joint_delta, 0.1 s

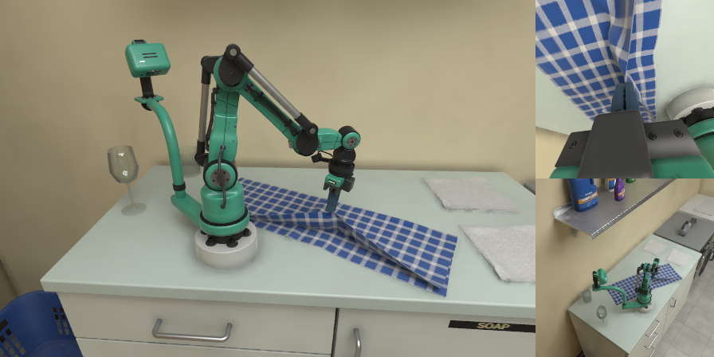R joints 32 10 135 5 96 42, 224 -122 81, -5 13 -99, -96 -28 1, 2. Camera -315 -536 484, 57 69 -44, 77 -64 -2

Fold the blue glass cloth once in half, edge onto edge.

R423459374479460579499
